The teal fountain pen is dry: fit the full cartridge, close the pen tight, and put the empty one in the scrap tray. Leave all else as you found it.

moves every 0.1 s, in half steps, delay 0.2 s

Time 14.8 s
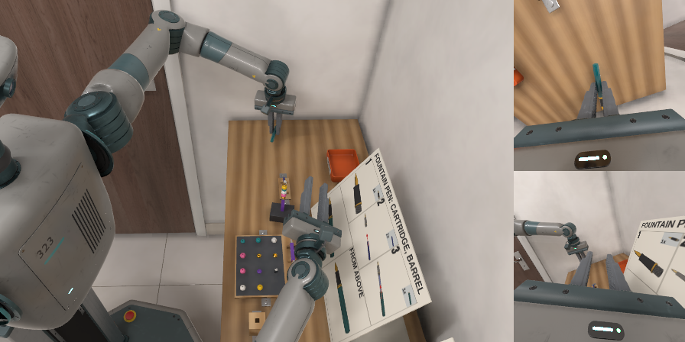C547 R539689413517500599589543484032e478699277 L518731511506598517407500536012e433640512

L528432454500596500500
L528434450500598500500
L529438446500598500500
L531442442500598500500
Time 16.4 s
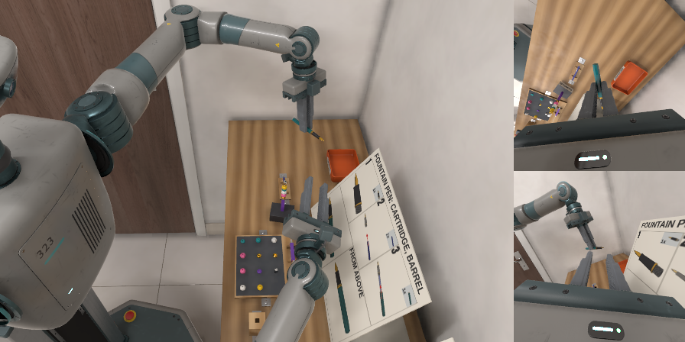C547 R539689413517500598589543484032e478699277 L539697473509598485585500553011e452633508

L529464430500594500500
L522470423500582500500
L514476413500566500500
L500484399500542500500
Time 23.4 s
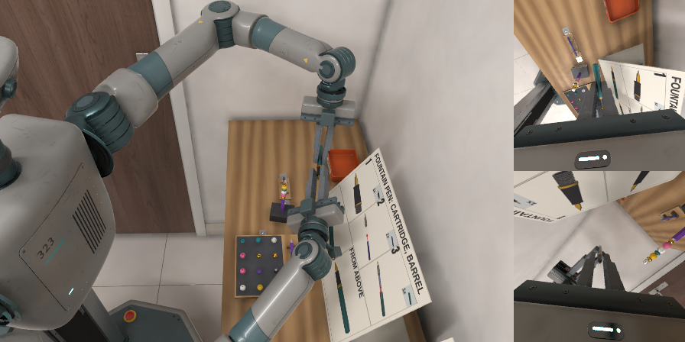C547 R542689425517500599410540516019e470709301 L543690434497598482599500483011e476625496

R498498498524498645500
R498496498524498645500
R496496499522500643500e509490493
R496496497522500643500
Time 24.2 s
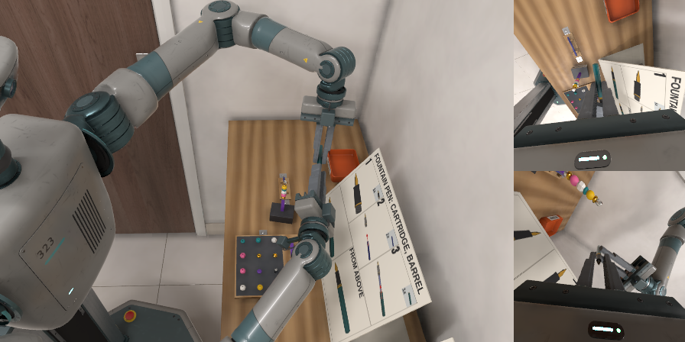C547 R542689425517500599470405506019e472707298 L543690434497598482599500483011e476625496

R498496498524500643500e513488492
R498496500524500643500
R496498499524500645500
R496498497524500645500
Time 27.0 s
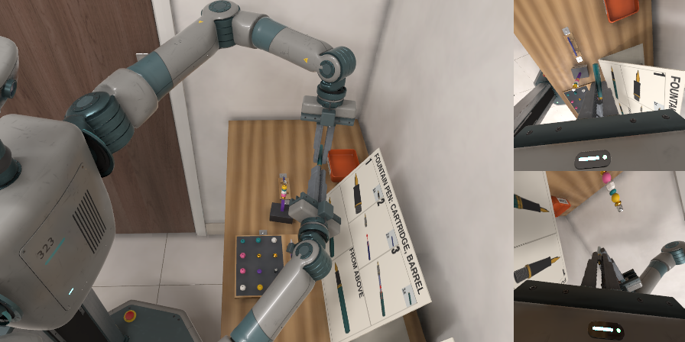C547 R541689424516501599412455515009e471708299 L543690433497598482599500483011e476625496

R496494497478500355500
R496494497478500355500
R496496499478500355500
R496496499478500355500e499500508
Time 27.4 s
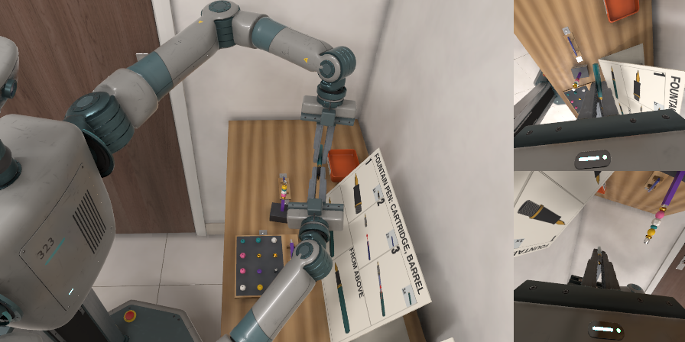C547 R542689424517501599408536515009e471709300 L543690433497598482599500483011e476625496

R496496499478500355500
R496496497478498355500
R496496497478498355500
R496496497479498363500
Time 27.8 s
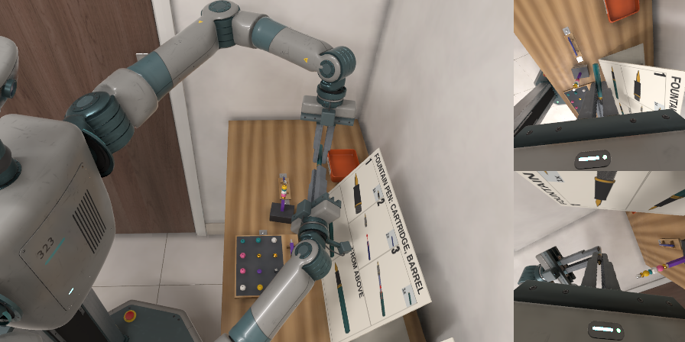C547 R542689424517501598464593506009e470709301 L543690433496598482599501483011e476625496

R496496497485500401500
hold
hold
R496496497
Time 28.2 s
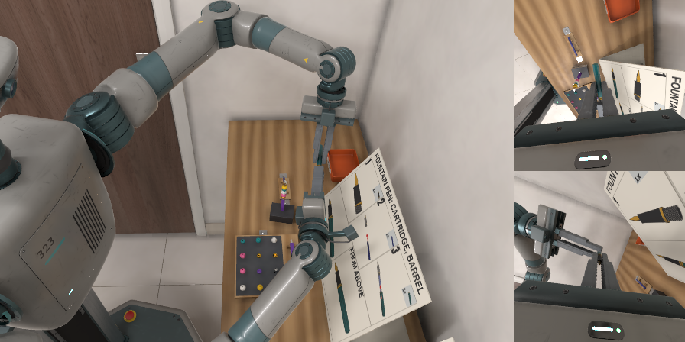C547 R542689424517500599525597495009e469710302 L543690433496598482599501483011e476625496

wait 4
R494496497
hold
hold
R496496497500498500514
R496496497503498509510
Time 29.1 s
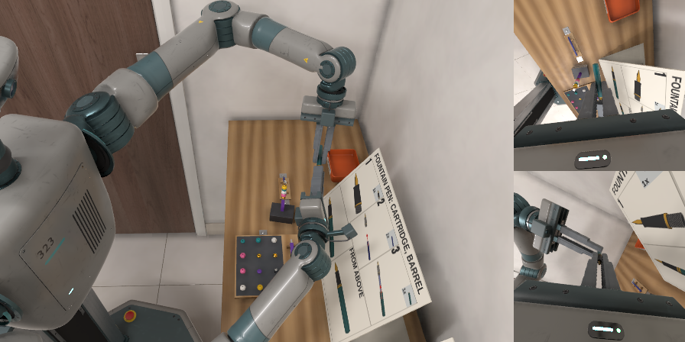C547 R542689424517500598527596495009e469710302 L542690433496598482599501483011e476625496

R496494497509498546500e506494499
R496498497514500591500
R496498497519500624500
R496498497521500639500
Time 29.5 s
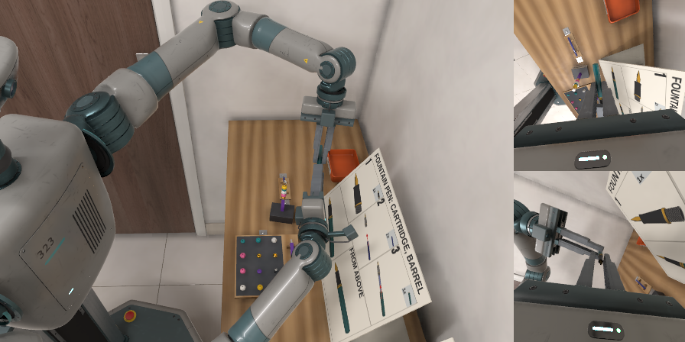C547 R541689424517500599506600499019e470709301 L543690434497598483599501483011e476625496

R496498499524500641500
R496498499524500643500e504494501
R496498499524500643500
R498496498522500645500
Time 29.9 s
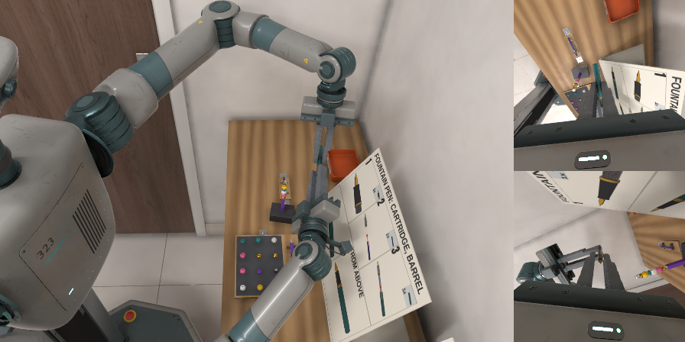C547 R541689424517500599433573511019e470710301 L543690434497598483599500483011e476625496

R498498498524500645500
R498496498524500645500
R496498497524500643500e507496497
R496496497524498643500
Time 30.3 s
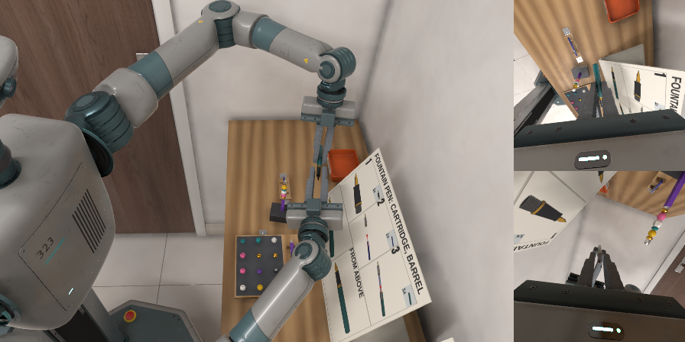C547 R541689424517500599401499517019e470709300 L543690433497598483599501483011e476624496

R496498497524498643500
R498498498524500643500
R498498500522500645500e509490495
R496496499522500645500
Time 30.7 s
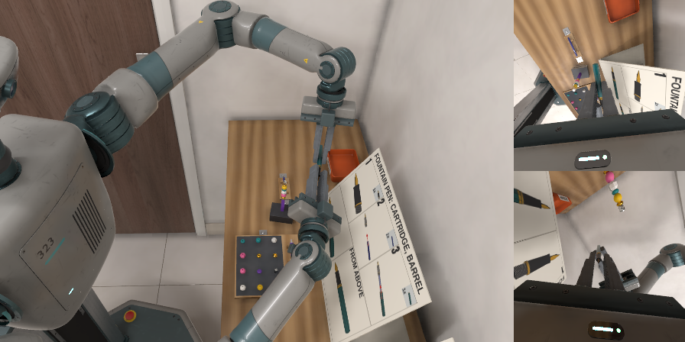C547 R541689424517500599434425511019e471708299 L543690434497598483599501483011e476625496

R496496497524500645500e513488492
R496498497524500643500
R496498497524500643500
R496496499524500643500e511488494
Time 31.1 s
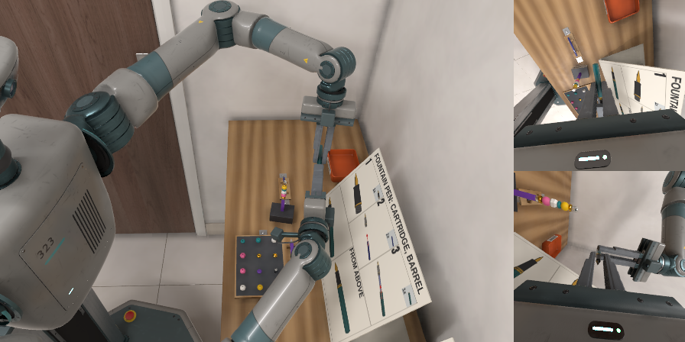C547 R541689424517500599511401499019e473707297 L543690434497598483599500483011e476625496

R496496497524500643500
R496496497524500643500
R498498498524500645500e514484490
R498498498524500645500
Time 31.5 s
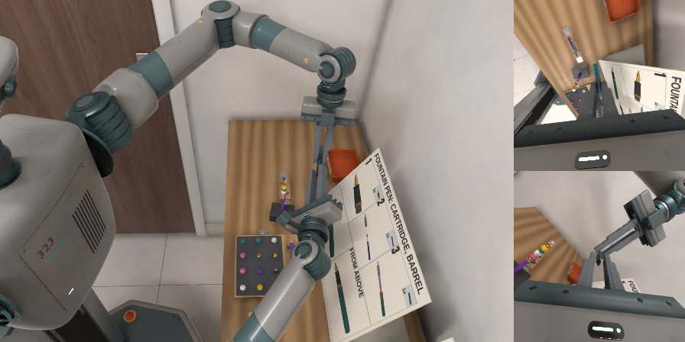C547 R541689424517500599579441486019e474705295 L543690434497598483599500483011e476625496

R498498498524500645500
R496496497523500635481e518480487
R496498499517500598500
R496496497507500544500
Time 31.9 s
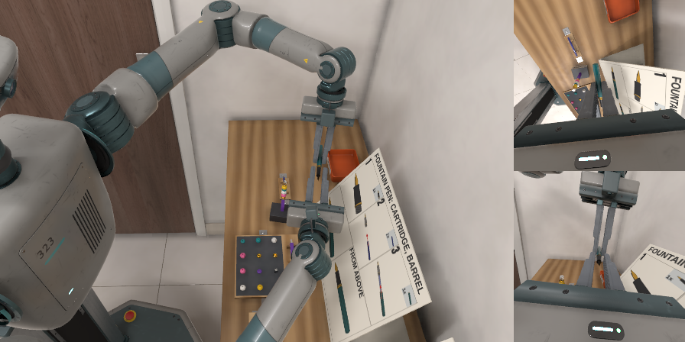C547 R541689424517500599597520483017e477703292 L543690434497598483599500483011e476625496

R496496499496500473500
R496496497485500415500
R496496499481500378500
R496496497477500361500
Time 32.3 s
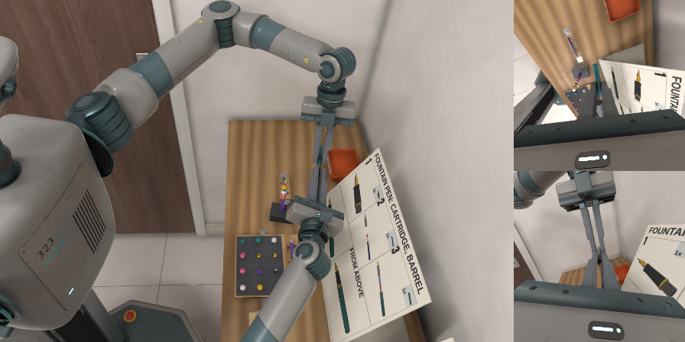C547 R541689424517500599596522483009e477702292 L543690434496598483599501483011e476625496

R496498497478500357500
R498498498478500355500e487512520
R498496498478500355500
R498496498478500355500
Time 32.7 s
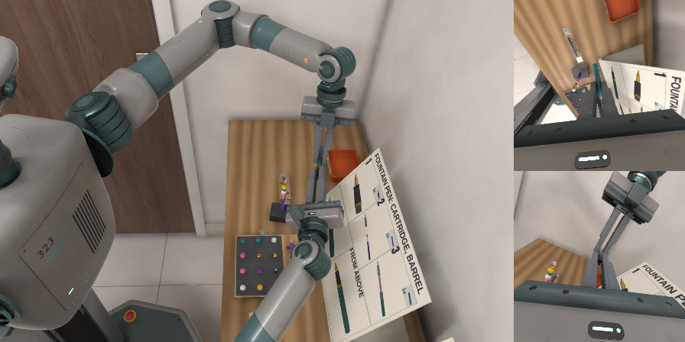C547 R541689424517500599582445486009e474705295 L543690434497598483599500483011e476625496

R498496498476500355500
R498496498478500355500
R498496498478500355500e494506511
R498496498478500355500 L496500499500502500500
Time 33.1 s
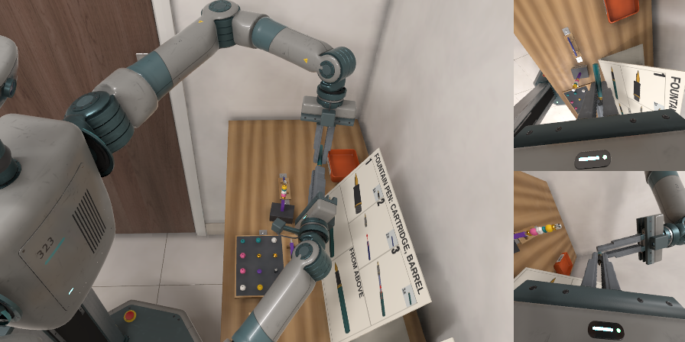C547 R541689424516501599515401498009e472707298 L543690433497598482599500484011e476624496

R498494498478502355500
R498494498478502355500
R498494498478500355500
R496494497478500355500
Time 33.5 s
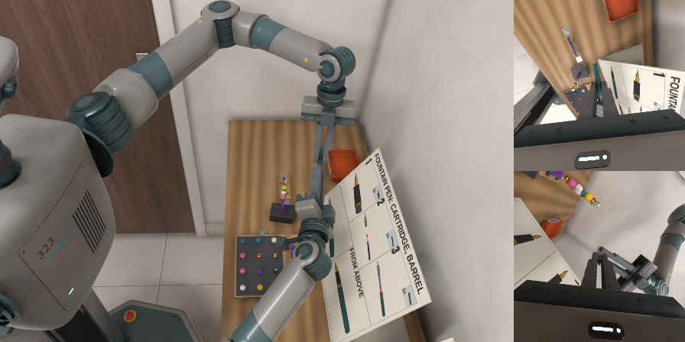C547 R541689424517501599438423511009e471708299 L543690433497598482599500483011e476625496

R496494497478500355500e499500508
R496494497478500355500
R496492497478500355500
R496494497478498355500
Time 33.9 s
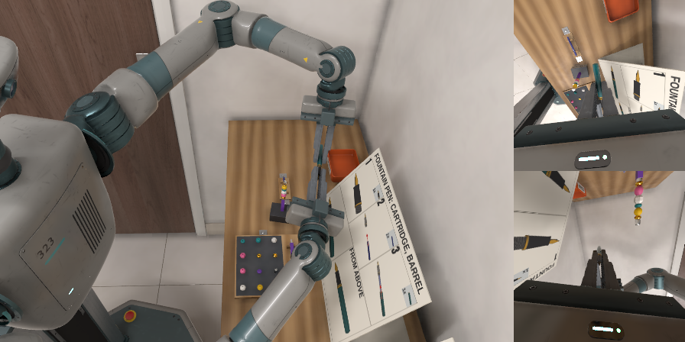C547 R541689424517501599402495517009e471709299 L543690434497598482599500483011e476625496

R496494497478498355500
R496494499478498355500
R494494499478500355500e499502506
R494494497478498355500
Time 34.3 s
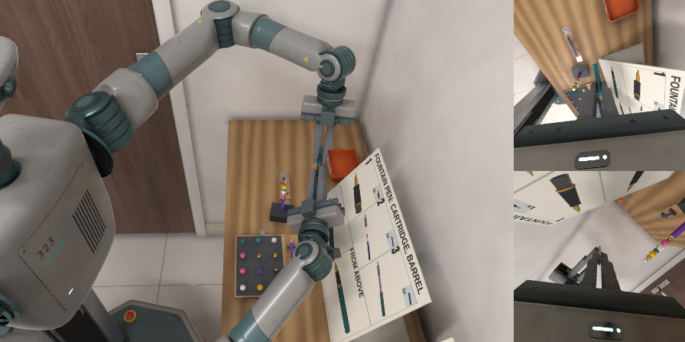C547 R542689424517501599430571511009e470709300 L543690433497598482599500483011e476625496

R494494497478498355500 L498500498
R494494497479498363500
R494496499487498401500
R494496499
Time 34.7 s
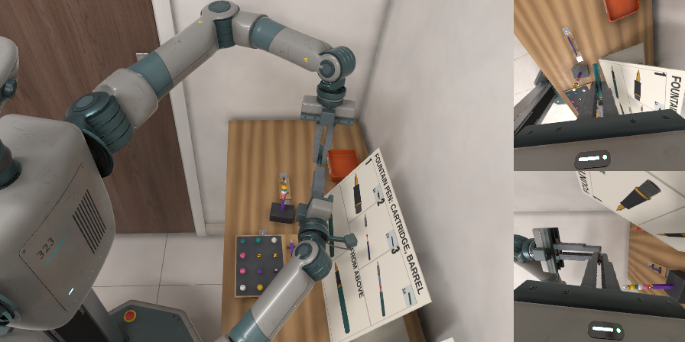C547 R542689424517501598504600498009e470709301 L543690433496598482598500483011e476625496

hold
hold
R494496497500500498500
hold
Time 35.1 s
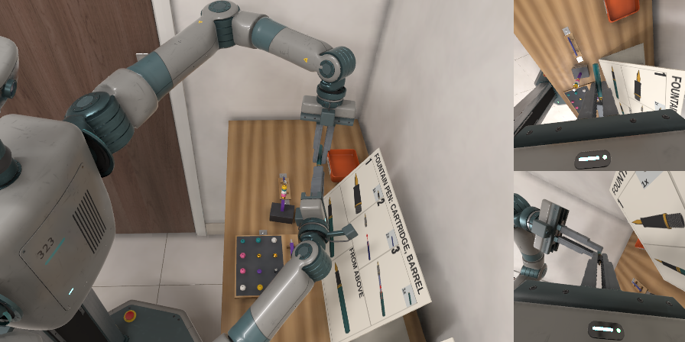C547 R542689424517500599527596495009e469710301 L542690434496598482598500483011e476625496

hold
hold
R496496499502498502515
R496496499502498510510
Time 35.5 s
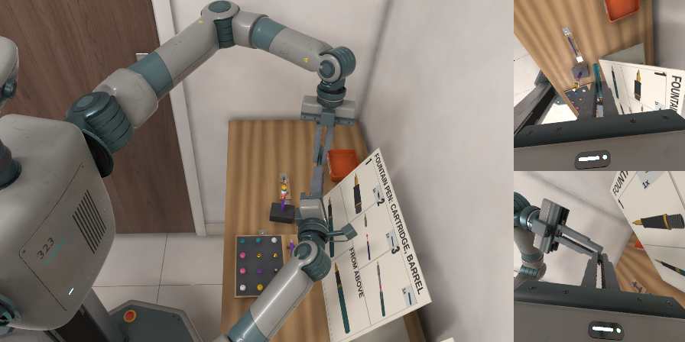C547 R542689424518501598528596494009e469710301 L542690433496598482598500482011e476625496

R496498497509498548500
R496500497516500592500
R496500497521500625500e504496499
R498498498523500639500
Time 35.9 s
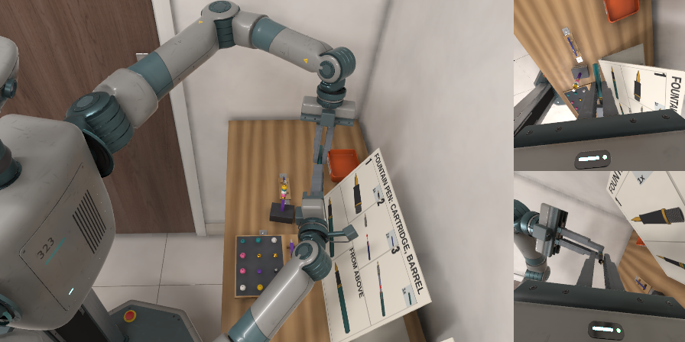C547 R541689424517500599506600499019e469710301 L543690434497598482599500483011e476625496

R498498498522500643500
R498498498522500643500
R496498499522500643500
R496498499524500643500e506494499
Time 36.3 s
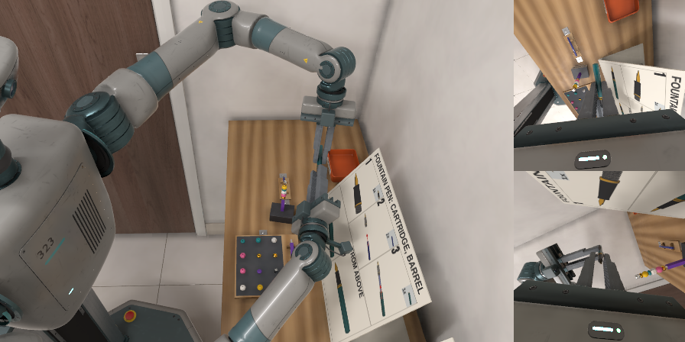C547 R541689424517500599433573511019e470709300 L543690433497598482599500483011e476625496

R496498497524500645500
R496498497524500645500
R496496497524498645500
R496496497524498643500
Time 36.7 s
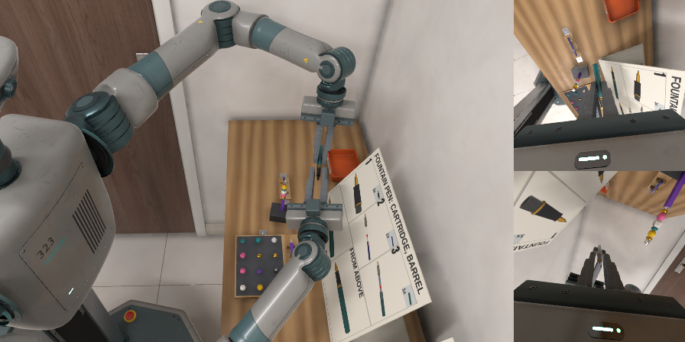C547 R541689424517500599401499517019e470709299 L543690433497598482599500483011e476625496

R498496498524500643500
R498498498522500643500e509492495
R498498498522500645500
R496498497524500645500
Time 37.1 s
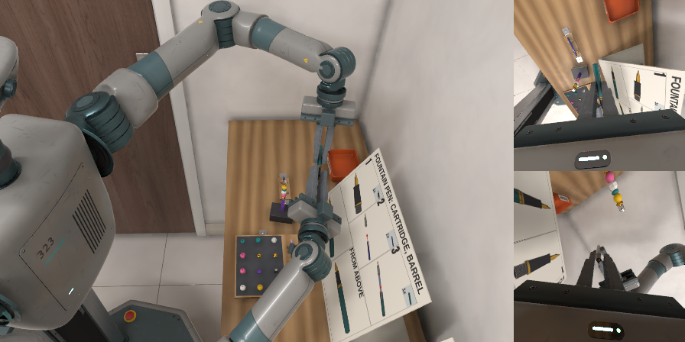C547 R541689424517500599427433512019e471709299 L543690434497598482599500483011e476625496

R496496499524500645500e509490495
R496496499524500643500
R496496499524500643500
R496498497524500643500e511490494
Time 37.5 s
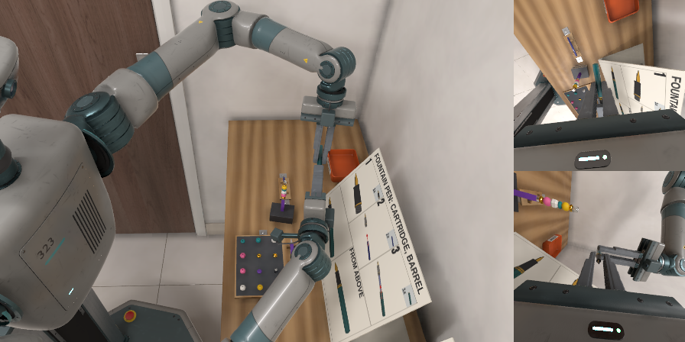C547 R541689424517500599511401498019e472707297 L543690433497598482599500483011e476625496

R496498497524500643500
R498496498524500643500
R496498497524500645500e516484490
R496498497524500645500
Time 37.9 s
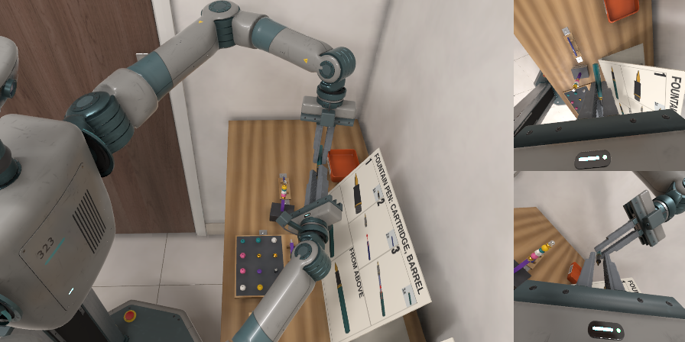C547 R541689424517500599579441486019e474706295 L543690433497598482599500483011e476625496

R498498498524500645500
R496496499523500635481e518480489
R498496500515500598500
R496498499507500546500
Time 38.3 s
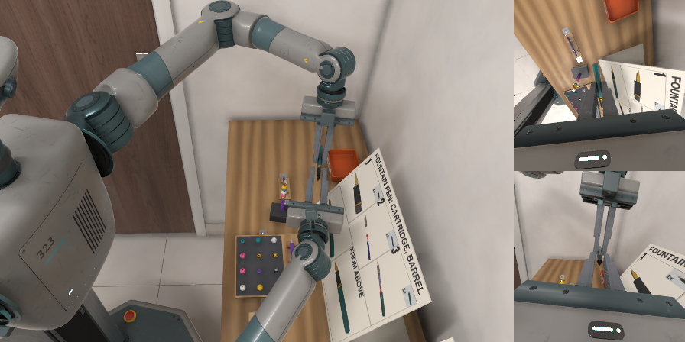C547 R541689424517500599597520483010e476703293 L543690433497598482599500483011e476625496

R496496497496500473500
R496498497487500415500
R496498497481500376500
R496498497477500361500
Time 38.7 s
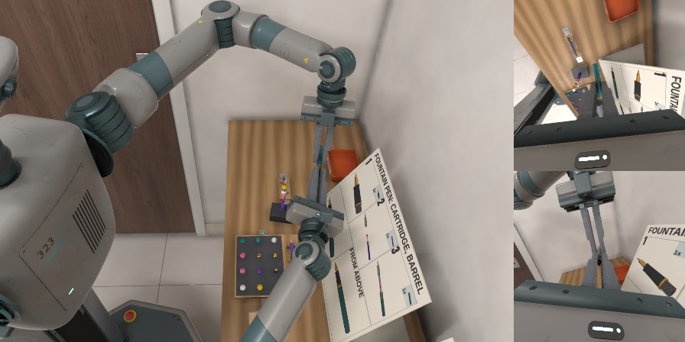C547 R541689424517500599596522483009e476703292 L543690433497598482598500483011e476625496

R496498497476500357500
R496496497476500357500e491510517
R498496498478500355500
R498496498478500355500
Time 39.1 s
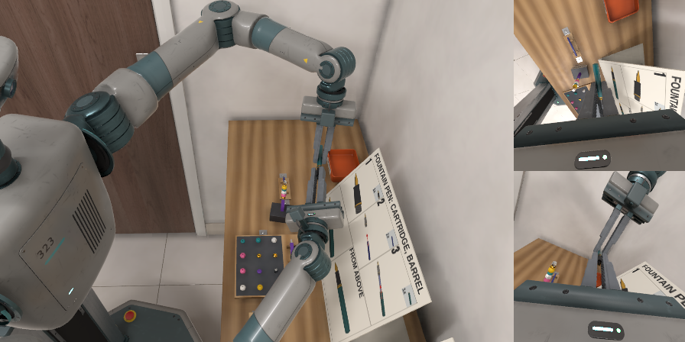C547 R541689424517501599582445486009e474706295 L543690433497598482599500483011e476625496

R498496498478500355500e494506515
R498496498478500355500
R498496498478500355500
R498496498478500355500
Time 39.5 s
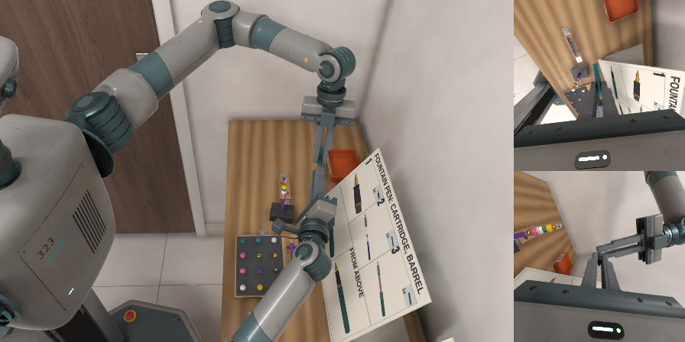C547 R541689424516500599515401498009e472707297 L543690433497598482599500483011e476625496

R498494498478502355500e496502510
R498494498478502355500
R498494498478500355500
R498494498478500355500
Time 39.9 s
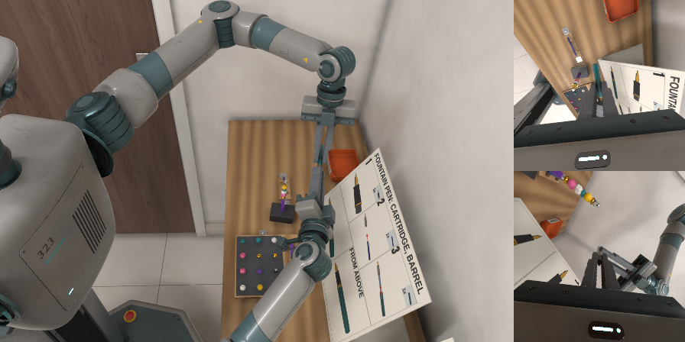C547 R541689424517501599438422511009e471708298 L543690433497598482599500483011e476625496

R498494498478500355500
R496494497478500355500
R496494497478500355500e497502508
R496494497478500355500
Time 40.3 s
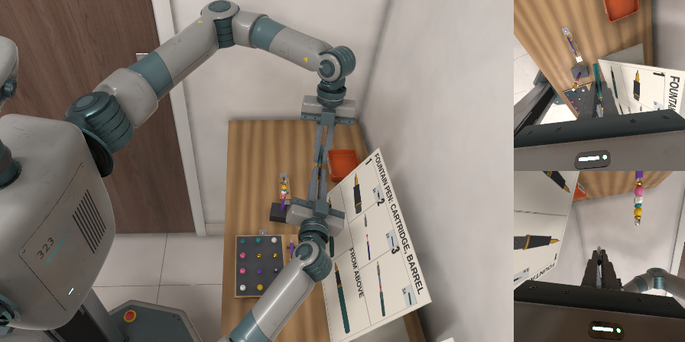C547 R541689424517501599402495517009e470709300 L543689433497598482599500483011e476625496

R496494497478498355500 L496502499
R494494499478498355500
R494494499478498355500
R494494499480498355500e499502506
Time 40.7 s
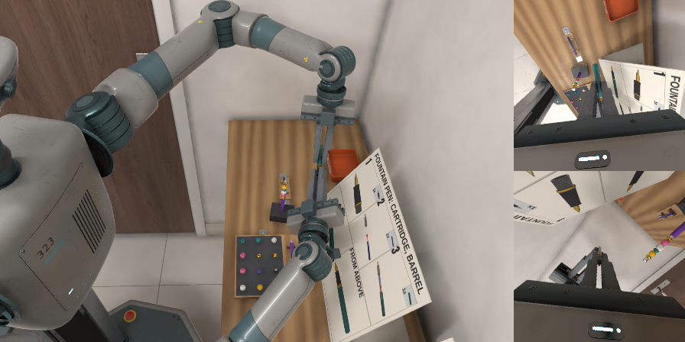C547 R542689424517501599430570511009e470709300 L543689433497598482599500483011e476625496

R494494497478498355500
R494494497479498363500
R494496497485498401500
hold
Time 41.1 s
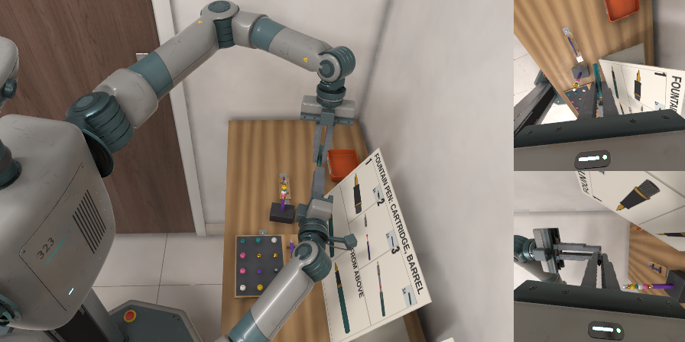C547 R542689424517501598503600498009e470710300 L542690433496598482599500483011e476625496

hold
hold
hold
hold
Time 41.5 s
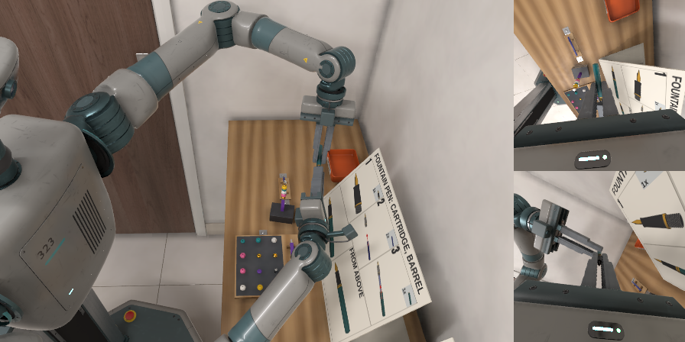C547 R541689424517501599527596495009e470710301 L542690433496598482599500483011e476625496

R494496497502498500515
R494496497503500509510
R496496497509500548500
R498498498514500591500
R498498500521498625500e504494503
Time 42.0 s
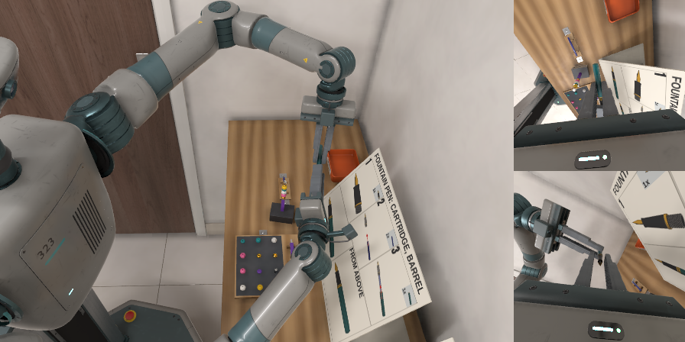C547 R541689423517500599525597496019e469710301 L543690434497598482599500483011e476625496

R496498499523500639500
R496498499524500643500
R496498497522500643500
R496498497524500643500
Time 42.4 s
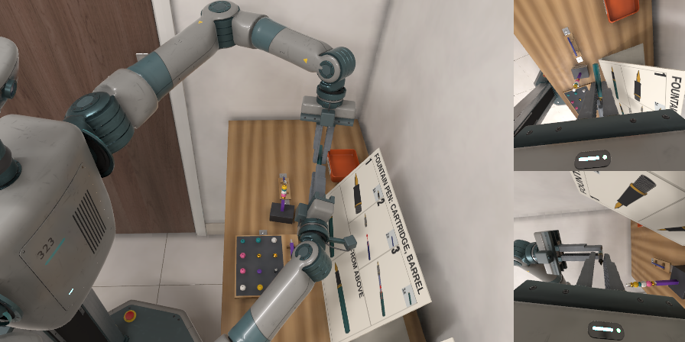C547 R541689424517500599458591507019e470710300 L543690434497598482599500483011e476625496

R498498498524500643500e506492499
R498498498524500645500
R498498498522498645500
R496498497524498645500
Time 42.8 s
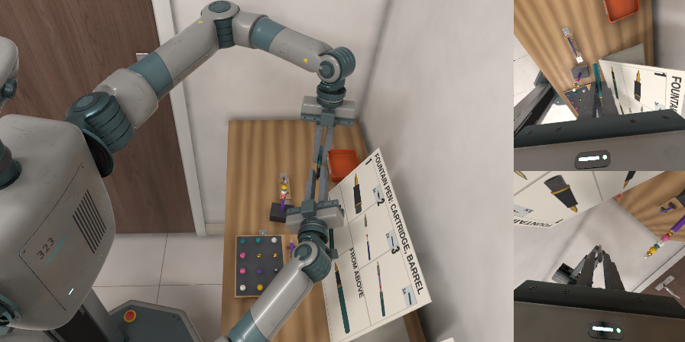C547 R541689424517500599406530516019e470709300 L543690434497598482599500483011e476625496

R496498497524500643500
R496498497524500643500e507496497
R496498499522500643500
R498496498522498645500
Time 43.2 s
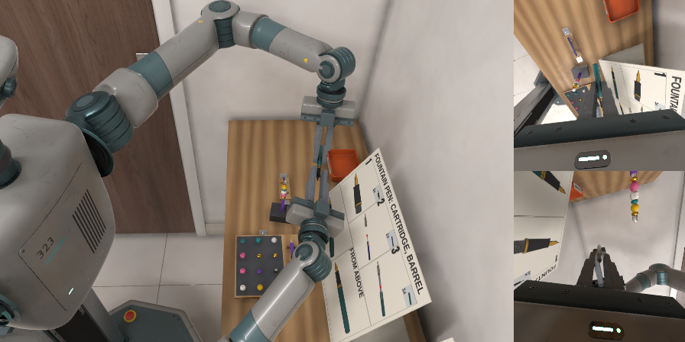C547 R541689423517500599415449515019e470709299 L543690434497598482599500483011e476625496

R498496498524500645500
R496496497524500645500
R496498499524500643500e507492495
R496496499524500643500
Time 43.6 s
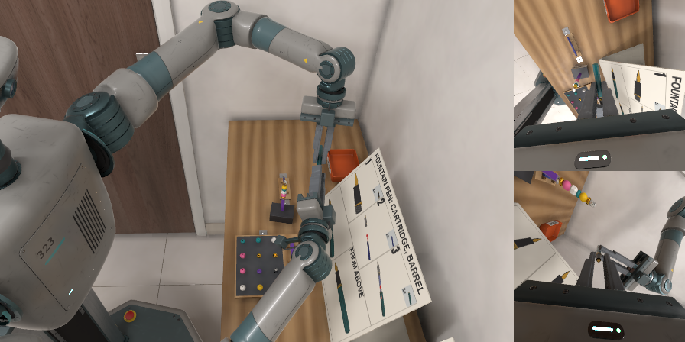C547 R541689423517500599480402504019e472708298 L543690434497598482599500483011e476625496

R498496498524500643500
R496498497524500643500
R496498497524500643500
R496498499524500643500e514486490
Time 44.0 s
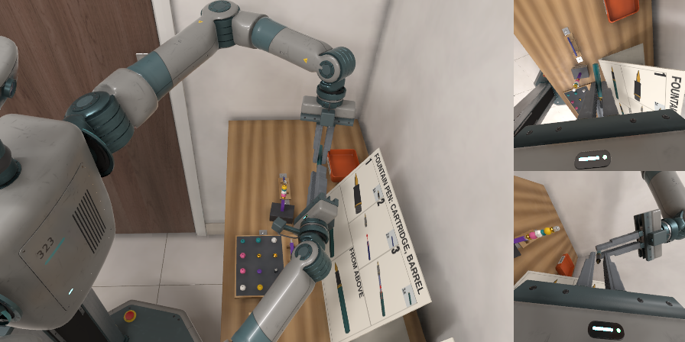C547 R541689424517500599558419490019e473707296 L543690434497598482599500483011e476625496

R496496499524500645500
R498496498524500645500
R496498497523498637481
R496496497515500598500
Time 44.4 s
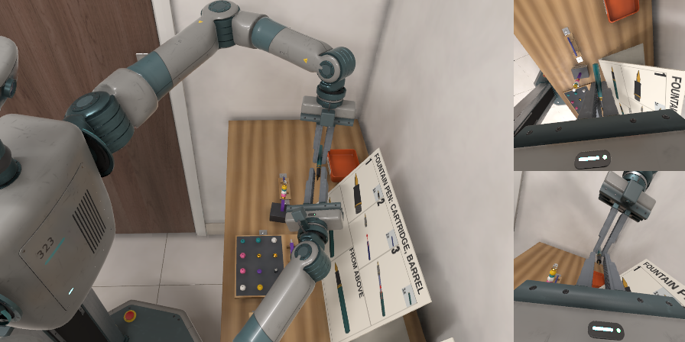C547 R541689424517500599598489483019e475704293 L543690434497598482599500483011e476625496

R496498499507500546500
R496498499496500473500
R496498497487500415500
R496498497479500375500e489512519
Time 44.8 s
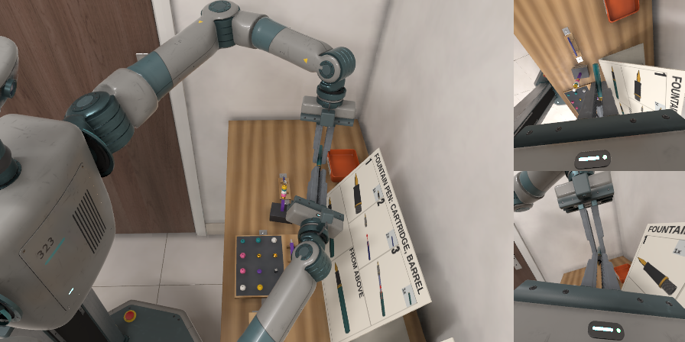C547 R541689424517500599591539484009e476703293 L542690434496598482598500483011e476625496

R496498497477500361500
R498496498476500357500
R498498498478500357500
R499498496478500355500e492508515
